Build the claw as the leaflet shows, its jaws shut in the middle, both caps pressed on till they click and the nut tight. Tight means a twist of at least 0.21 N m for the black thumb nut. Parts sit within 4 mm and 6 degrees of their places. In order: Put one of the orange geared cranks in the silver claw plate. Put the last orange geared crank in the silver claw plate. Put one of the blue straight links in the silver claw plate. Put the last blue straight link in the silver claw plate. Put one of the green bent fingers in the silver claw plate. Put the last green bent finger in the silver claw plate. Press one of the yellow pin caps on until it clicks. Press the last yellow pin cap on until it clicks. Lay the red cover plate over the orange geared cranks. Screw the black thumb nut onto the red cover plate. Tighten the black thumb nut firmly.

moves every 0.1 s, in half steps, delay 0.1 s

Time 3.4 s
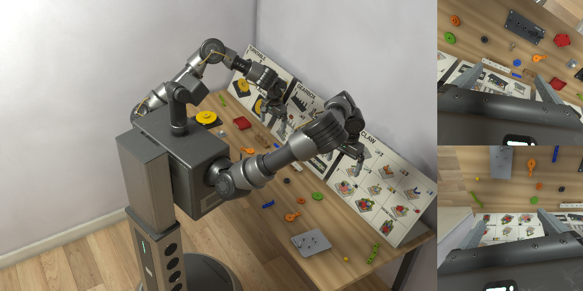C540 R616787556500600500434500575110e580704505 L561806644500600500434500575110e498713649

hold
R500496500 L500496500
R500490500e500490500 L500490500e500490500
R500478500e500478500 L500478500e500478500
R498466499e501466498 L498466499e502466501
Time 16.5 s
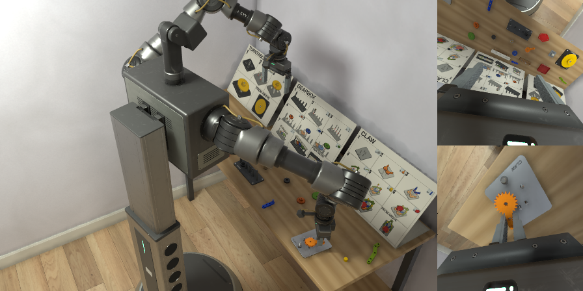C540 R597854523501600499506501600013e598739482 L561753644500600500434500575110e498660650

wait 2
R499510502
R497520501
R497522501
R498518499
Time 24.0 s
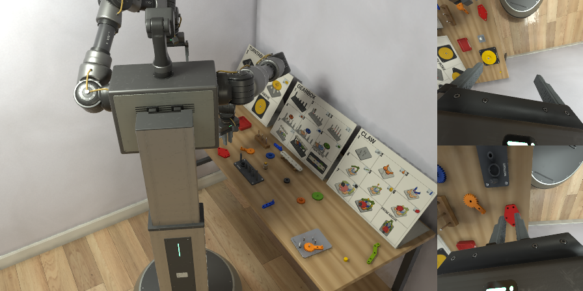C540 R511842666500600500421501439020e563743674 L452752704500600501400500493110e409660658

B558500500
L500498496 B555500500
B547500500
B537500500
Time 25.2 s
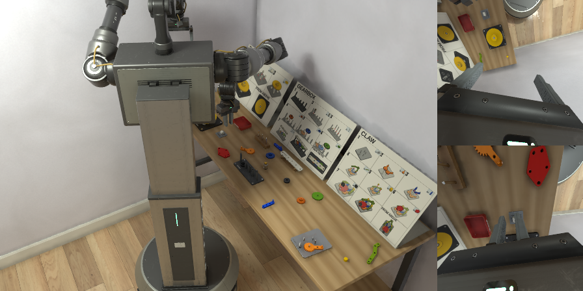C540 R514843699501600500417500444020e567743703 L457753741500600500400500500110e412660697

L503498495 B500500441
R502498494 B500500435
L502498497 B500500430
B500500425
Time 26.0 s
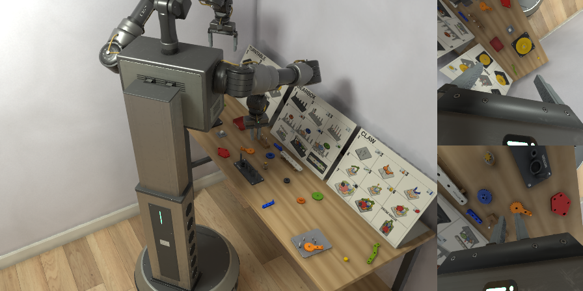C540 R547843668500600500402500482020e597743650 L512753729500600500408500540110e452661706

B500500425
B500500428
B500500433
B500500440
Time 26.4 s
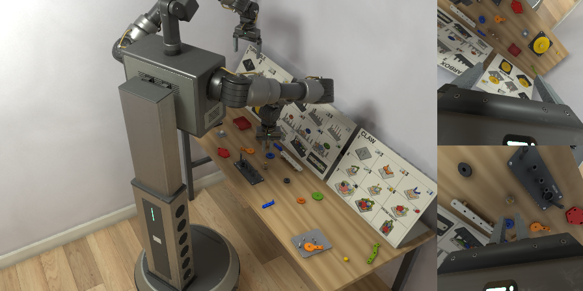C540 R558843645500600500400500505020e602743616 L538753713500600500420500560110e475661704

B500500449
B500500456
B500500465
L498500503 B500500474
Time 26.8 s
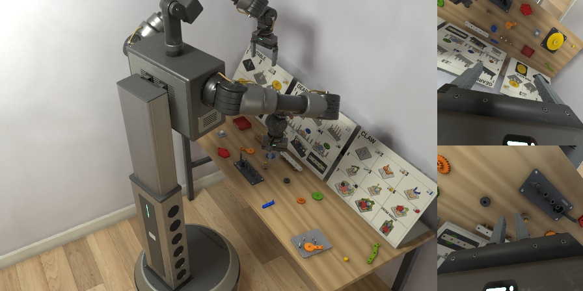C540 R563843629500600500402500520020e602743591 L553753699500600500430500571110e491661700

B500500484
R500500504 L497500505
hold
hold
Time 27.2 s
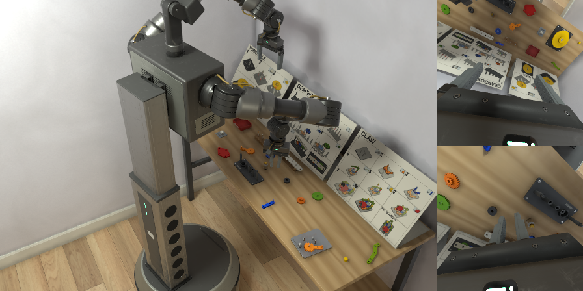C540 R564843621500600500404500527020e601743584 L559753692500600500435500576110e495661698

hold
hold
hold
hold
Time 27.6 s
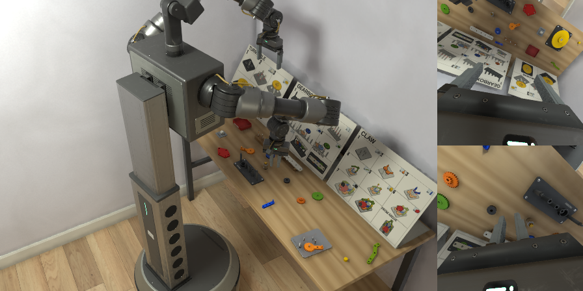C540 R564843622500600500404500526020e601743584 L559753693500600500435500576110e495660698

hold
R498500503500498500505
R492500512500490500500
R484498525500480500500
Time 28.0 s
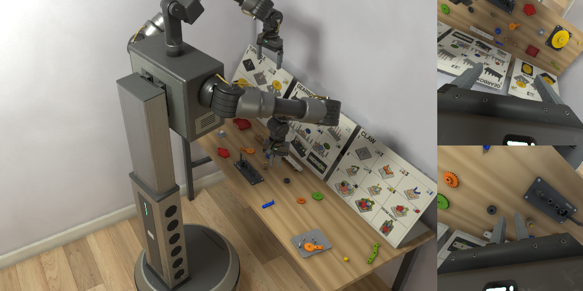C540 R564843622500600500403500526025e601743584 L559753693500600500435500576110e495661698

R470498550500462500500
R457498575500444500505
R442498598500428500500
R434498610500418500500e449496629
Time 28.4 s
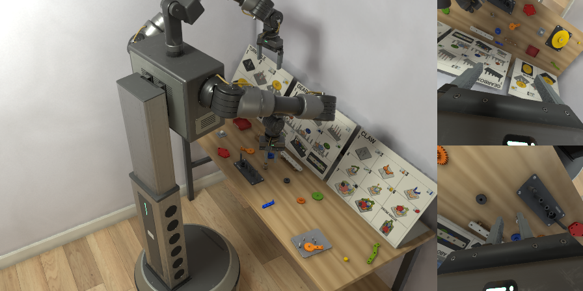C540 R559843629500600500400500507030e598744596 L559753693500600500435500576110e495661698

R430498617500414500500e436490633
R430500617500412500500e427490625
R431508612500414500500e422496611
R434520607502418501505e418502599
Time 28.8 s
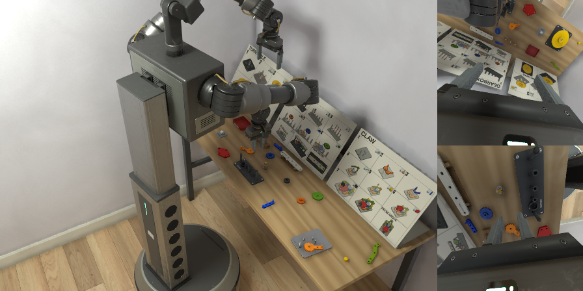C540 R545843655500600499416500445030e586743622 L559753693500600500435500576110e495660698

R446534591503430499500
R459544571503446499500
R475548543500466500496
R486544522500482500500
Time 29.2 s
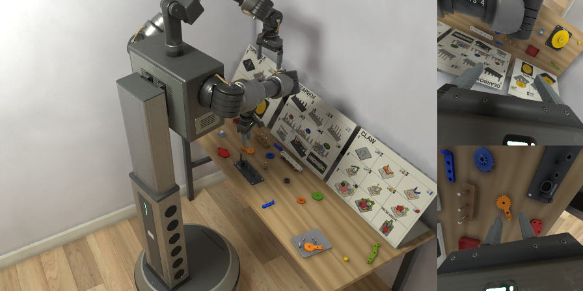C540 R533849674500600500453500412035e570745639 L558753693500600500435500576110e495661698

R496530507
R499518502503498499500
hold
hold
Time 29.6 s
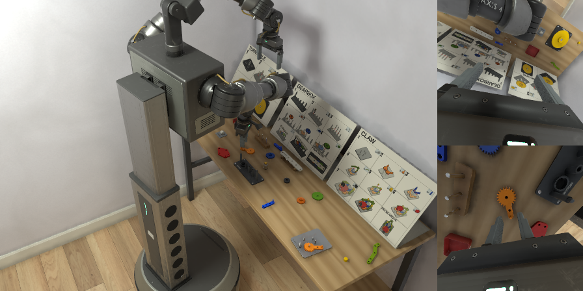C540 R531856677500600500461500408031e565750641 L559753693500600500435500576110e495661698

hold
R501510498
R504522498500502500500
R504532498
